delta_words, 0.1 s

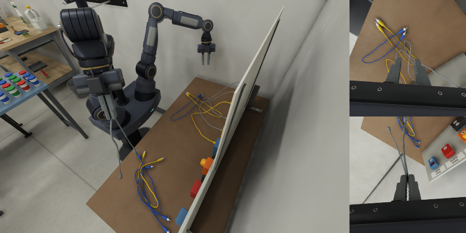R -203 327 299, 6 91 -40, 99 0 15, 4. L 177 595 989, 1 95 -30, 100 0 3, 25. Base. Camera 1652, -5 76 65, 100 6 0

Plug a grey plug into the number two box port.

R up 13 near 1 close 4 L right 0 B500500500
